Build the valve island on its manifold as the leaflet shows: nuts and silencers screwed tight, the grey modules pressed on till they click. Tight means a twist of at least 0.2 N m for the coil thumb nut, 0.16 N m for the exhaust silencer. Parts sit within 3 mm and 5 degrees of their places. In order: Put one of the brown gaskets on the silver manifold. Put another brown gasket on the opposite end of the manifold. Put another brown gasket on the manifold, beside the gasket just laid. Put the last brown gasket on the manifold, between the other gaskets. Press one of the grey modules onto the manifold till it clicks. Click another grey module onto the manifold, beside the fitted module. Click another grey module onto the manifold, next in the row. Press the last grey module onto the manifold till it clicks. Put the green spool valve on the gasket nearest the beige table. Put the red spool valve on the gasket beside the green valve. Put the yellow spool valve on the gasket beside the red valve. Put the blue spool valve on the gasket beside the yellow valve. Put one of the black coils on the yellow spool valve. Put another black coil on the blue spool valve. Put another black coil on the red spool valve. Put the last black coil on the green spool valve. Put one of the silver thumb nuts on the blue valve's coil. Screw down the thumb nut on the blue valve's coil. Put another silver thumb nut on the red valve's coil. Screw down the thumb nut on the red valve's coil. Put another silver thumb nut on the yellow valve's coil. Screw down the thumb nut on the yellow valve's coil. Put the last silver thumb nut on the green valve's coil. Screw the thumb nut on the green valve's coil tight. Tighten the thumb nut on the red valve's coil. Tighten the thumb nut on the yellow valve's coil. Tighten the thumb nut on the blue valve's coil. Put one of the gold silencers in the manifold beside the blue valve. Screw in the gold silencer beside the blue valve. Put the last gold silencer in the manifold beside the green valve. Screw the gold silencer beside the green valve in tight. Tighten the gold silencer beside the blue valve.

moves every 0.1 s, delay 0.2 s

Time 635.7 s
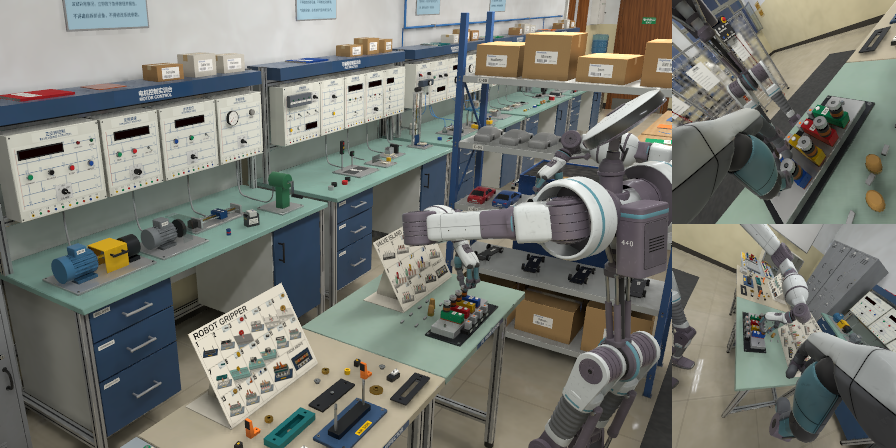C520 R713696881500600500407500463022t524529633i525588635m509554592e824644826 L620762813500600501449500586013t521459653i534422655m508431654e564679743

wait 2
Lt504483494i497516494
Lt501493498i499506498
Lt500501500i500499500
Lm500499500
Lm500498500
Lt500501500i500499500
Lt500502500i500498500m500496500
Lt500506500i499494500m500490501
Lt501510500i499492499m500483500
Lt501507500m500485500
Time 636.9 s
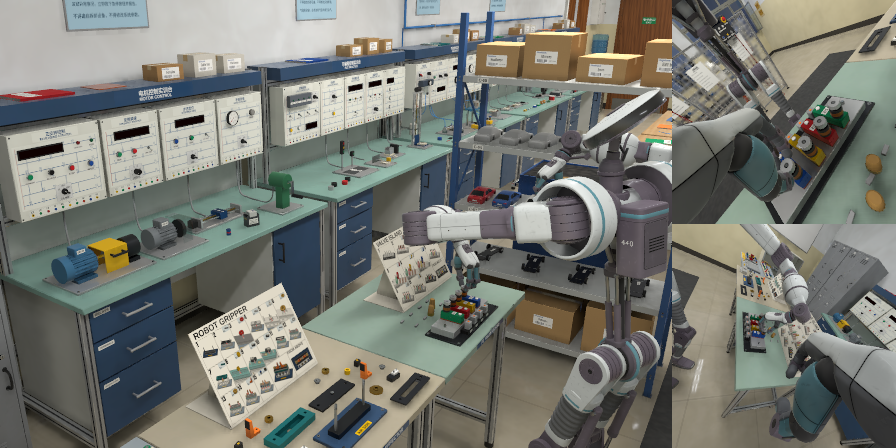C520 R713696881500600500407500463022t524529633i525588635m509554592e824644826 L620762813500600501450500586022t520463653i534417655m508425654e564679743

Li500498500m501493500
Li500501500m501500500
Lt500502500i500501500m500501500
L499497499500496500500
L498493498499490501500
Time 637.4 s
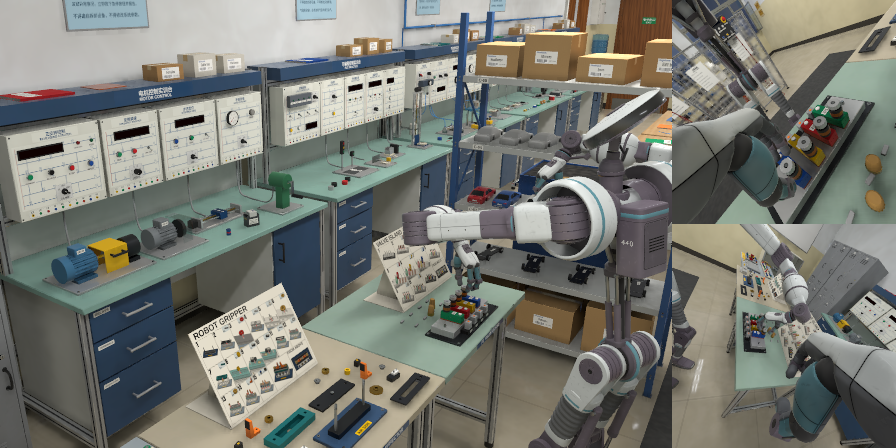C520 R713696881500600500407500463022t524529633i525588635m509554592e824644826 L620762813500600501450500586038t521470653i534412654m509412654e564679743

L497494498499485501500
L498498499500483500500
L499500499500482499500
L500500500500481500500e491501484
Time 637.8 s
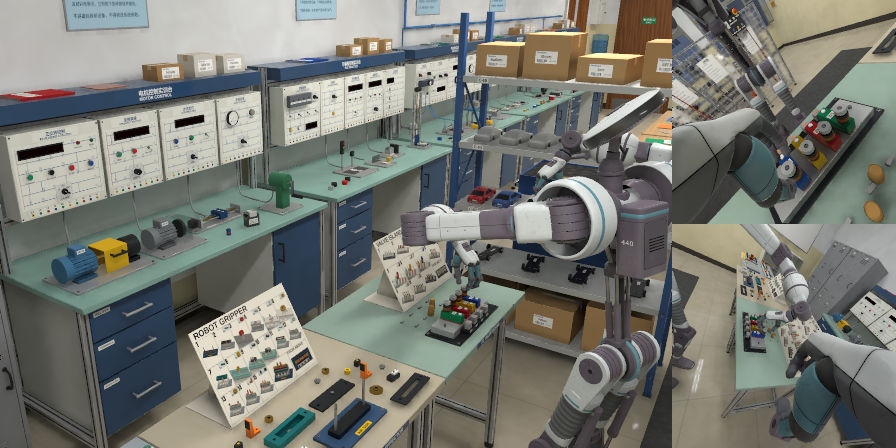C520 R713695881500600500407500463022t524529633i525588635m509554592e824643826 L619760812499600500439499579039t521472653i534412654m509413654e562679740

L499500500500481500500
L499500500500481500500
L499500499501481499500
L500499499501481499500e490500481
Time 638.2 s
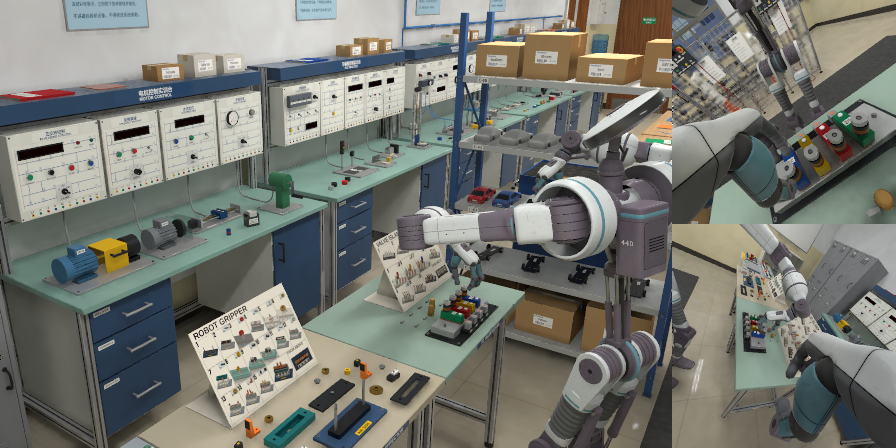C520 R713695881500600500407500463022t524529633i525588635m509554592e824643826 L619760812499600500420499560039t521472653i534412654m509413654e559680734

L499500499500481500500
L499500500500481500500
L499501500500481500500
L499500500501481499500
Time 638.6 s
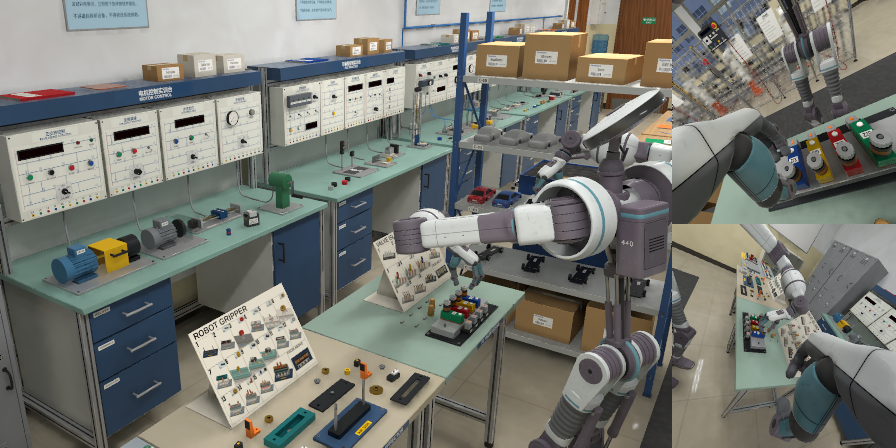C520 R713695881500600500407500463022t524529633i525588635m509554592e824643826 L619759812499600499407499536039t521472653i534412654m509413654e555680727

L499499499501482499500e492498482
L499500499501484500500
L500500500501487500500
L500501500500490499500
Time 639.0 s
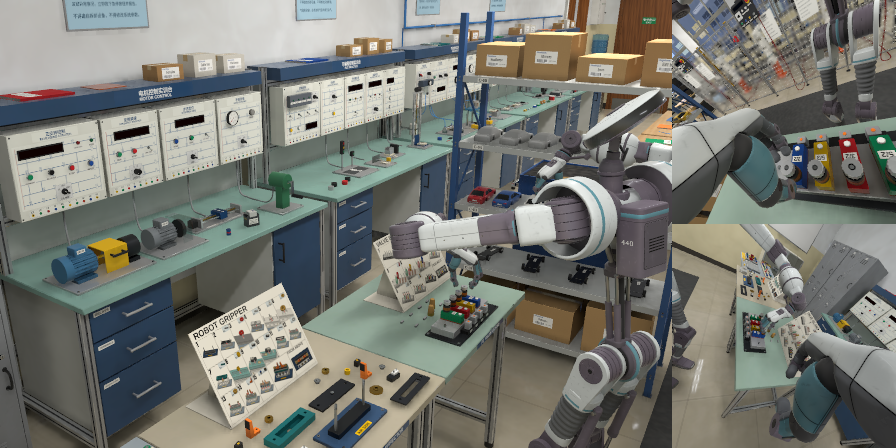C520 R713696881500600500407500463022t524529633i525588635m509554592e824643826 L619760812499600499400499507039t521472653i534412654m509413654e551680718

L500500500500494499500
hold
hold
L501501500
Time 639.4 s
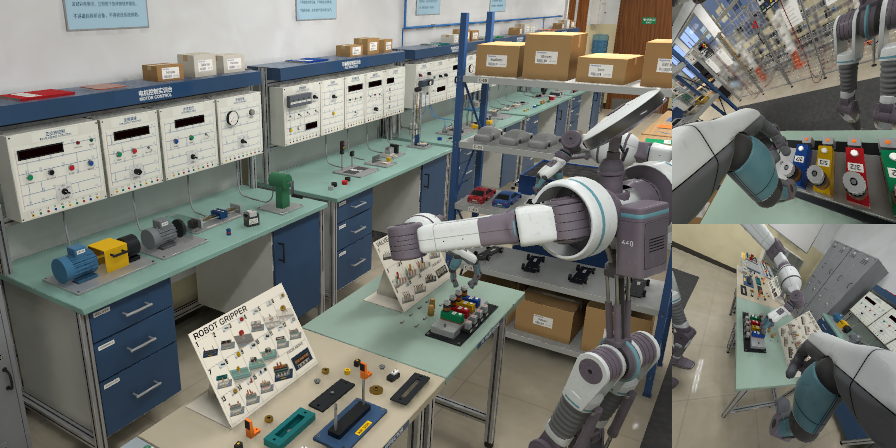C520 R713696881500600500407500463022t524529633i525588635m509554592e824643826 L619760812500600499400500494039t521472653i534412654m509413654e550680715

L501503501501500500500
L501504501
L501504500
L500503500
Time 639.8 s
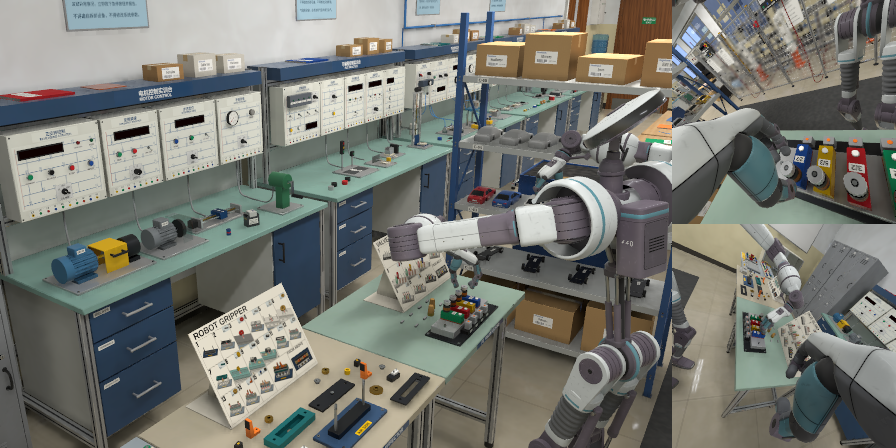C520 R713696881500600500407500463022t524529633i525588635m509554592e824643826 L619760812500600500400500494039t521472653i534412654m509413654e550681715

L500502500
hold
Lt500499500
Lt500496500i500504500m500504500
hold
Lt500497500
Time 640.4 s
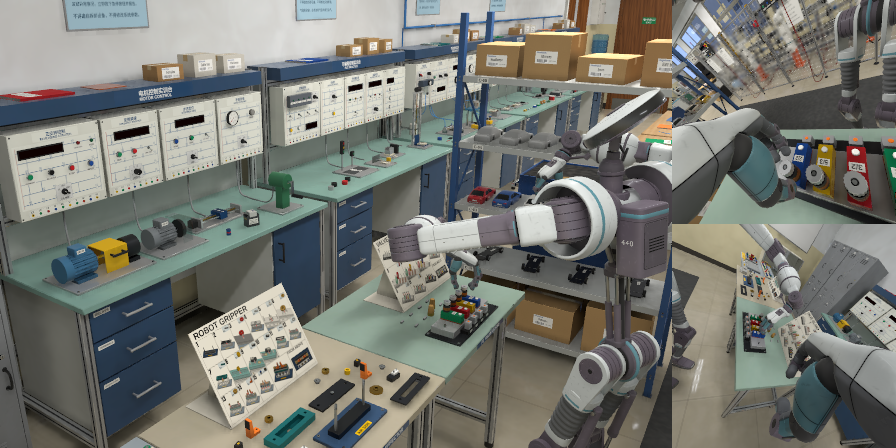C520 R713696881500600500407500463022t524529633i525588635m509554592e824643826 L619762812500600500400500494039t521472653i534412654m509413654e551681715

Lt500497500i500504500m500504500
hold
Lt500497500i500504500m500504500
Lt500497500i500504500m500504500
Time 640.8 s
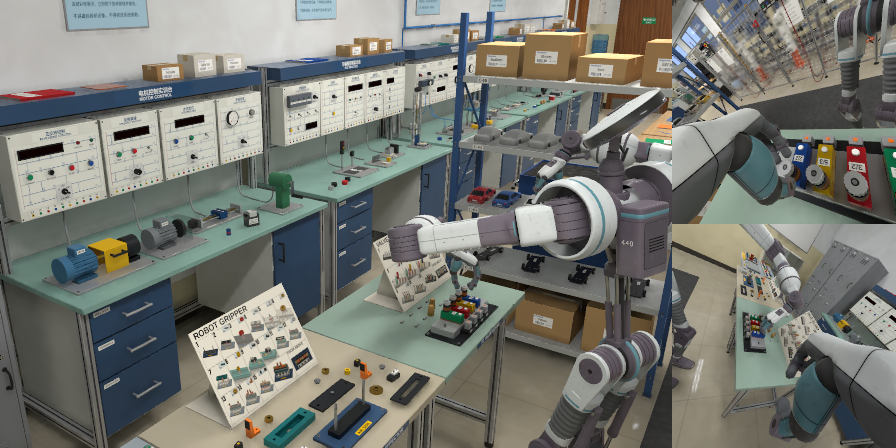C520 R713696881500600500407500463022t524529633i525588635m509554592e824643826 L619762812500600500400500494030t521468653i534417654m509417654e550681715

Lt500497500i500504500
Lt500497500i500504500m500504500
Lt500497500i500504500m500504500
Lt500496500i500499500
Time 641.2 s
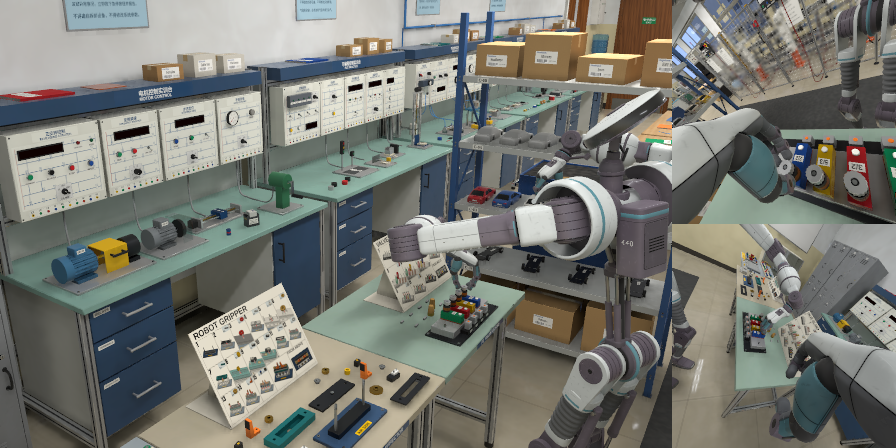C520 R713696881500600500407500463022t524529633i525588635m509554592e824643826 L619762812500600500400500494021t521464653i534422654m509422654e550681715

Lt500501500m500504500
Lt501492498i499505499m500502499
Lt501485496i499509498m500506497
Lm500505497
Lt501484495i499508497m500506497
L500500500500501500500
L500500500500506500500t501484495i498509497m500507497
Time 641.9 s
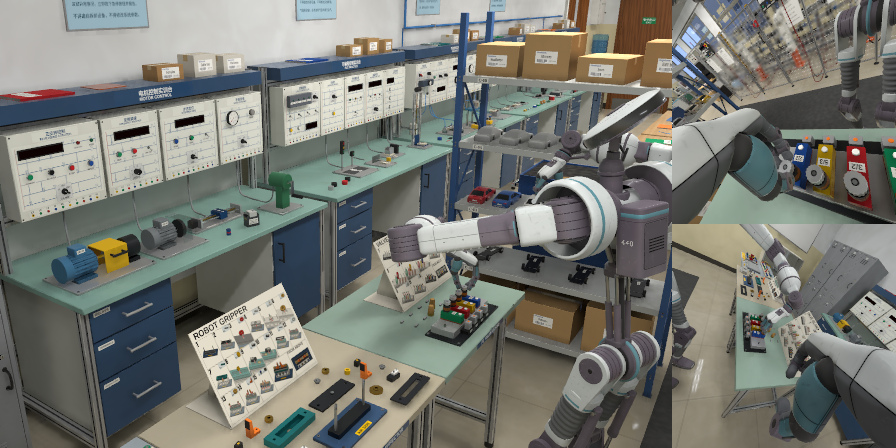C520 R713696881500600500407500463022t524529633i525588635m509554592e824643826 L619762812500600500400500494016t521461653i534424655m509426654e550681715

L500500500500511500500
L500500500500514500500t501482495i498511497m499508497
L500500500500514500500t501479494i498512497m499509497e505498514
L500500500500514500500t501477492i498514496m499509496
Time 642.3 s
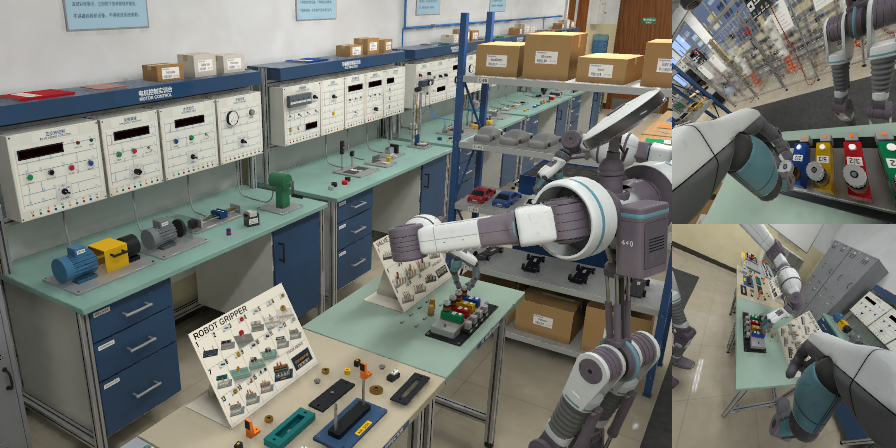C520 R713696881500600500407500463022t524529633i525588635m509554592e824643826 L619762812500600500400500505016t523461653i534423654m509426653e551682717

L501500500500514500500t500477492
L501501499499514500500t499478492
L501500500499514501500
L501500500500514501500
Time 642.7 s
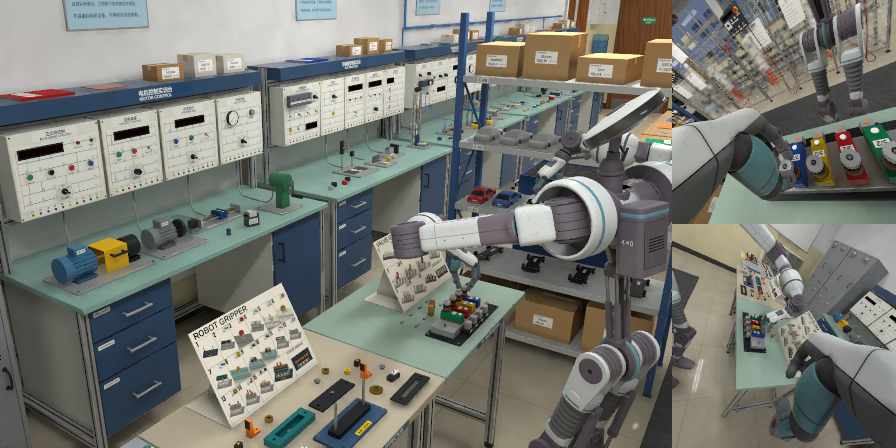C520 R713696881500600500407500463022t524529633i525588635m509554592e824643826 L619762812501600501403500524014t524460653i535423655m508428653e553682722

L501500499500513501500
L501500499500510500500t497479493i497515495m501507497e504496511
L500500499499507500500
L500500499500506500500m500505498
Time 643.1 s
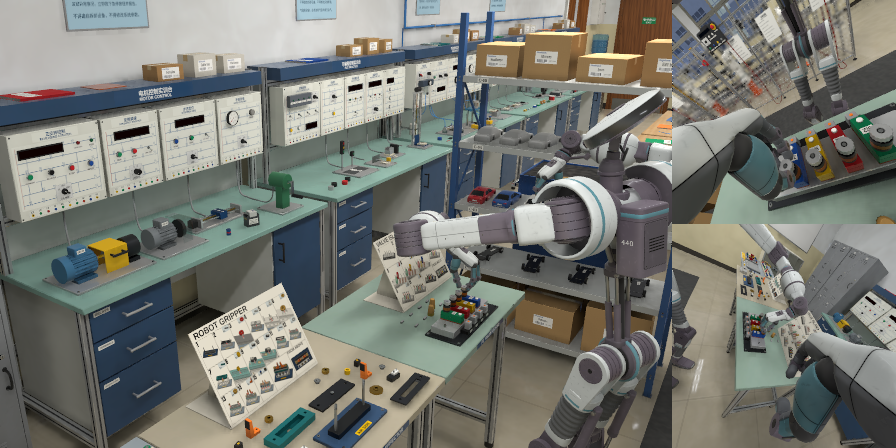C520 R713696882500600500407500463022t524529633i525588635m509554592e824643826 L619762812500600501409500542013t524460653i535423655m508429653e556682727

L500500498500505501500
L500499498500505501500
L499500498500506500500
L499500498500509500500
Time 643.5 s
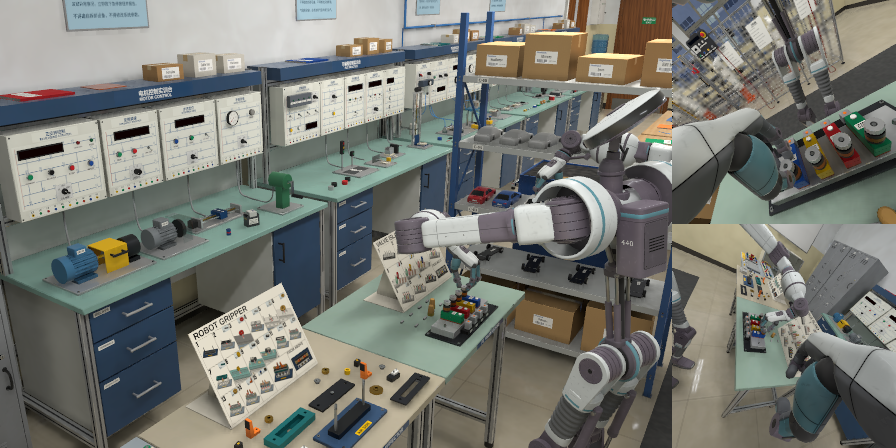C520 R713696881500600500407500463022t524529633i525588635m509554592e824643826 L619762813500600500413500549013t523460653i535423655m508430653e557681730

L500500498500512500500
L500500499500514500500
L499500499500513500500t497478492m501503498
L499500498499509501500
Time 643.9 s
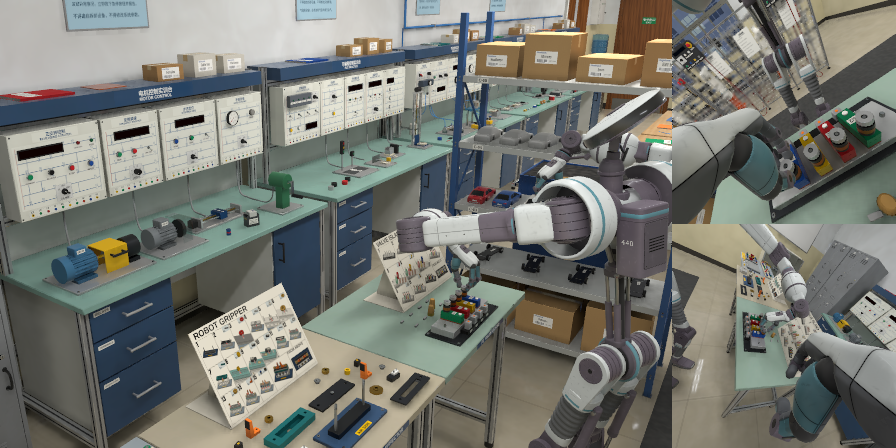C520 R713696882500600500407500463022t524529633i525588635m509554592e824643826 L619762813500600501420500560013t524460653i535423655m508431652e559681733

hold
Lt500479493i497517494m500501499
hold
hold
